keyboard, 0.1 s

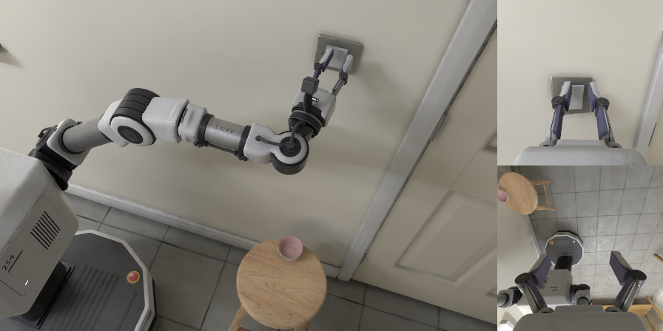R -188 707 41, 0 100 0, -32 0 -95, 96. L 174 625 656, 46 -26 85, 88 0 -48, 29. Camera 1844, 0 84 55, 100 0 0

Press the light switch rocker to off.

L> d1 w3 x28
